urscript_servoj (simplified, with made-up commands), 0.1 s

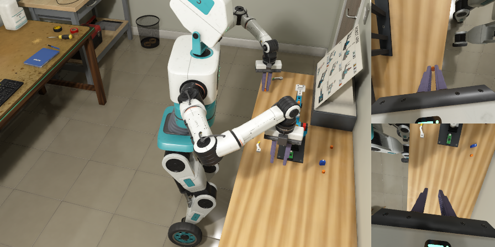R joints 109 75 -86 101 -80 111 -52, 400 -420 1064, 0 0 -100, 98 -17 0, 35. L joints 100 60 -105 120 -89 82 -26, 388 252 904, 0 0 -100, -100 -8 0, 12. Torso joints 355. Base. Camera 211 -1396 2110, -12 74 -67, 99 13 -4
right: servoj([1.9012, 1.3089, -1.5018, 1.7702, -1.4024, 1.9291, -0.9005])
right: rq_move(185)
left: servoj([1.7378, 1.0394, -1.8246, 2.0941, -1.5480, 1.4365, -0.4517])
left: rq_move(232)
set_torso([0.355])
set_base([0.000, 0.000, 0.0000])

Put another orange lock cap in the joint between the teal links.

left: servoj([1.7536, 0.9559, -1.7920, 2.0279, -1.5035, 1.4631, -0.4811])
left: rq_move(255)
set_base([0.000, 0.000, -0.0002])
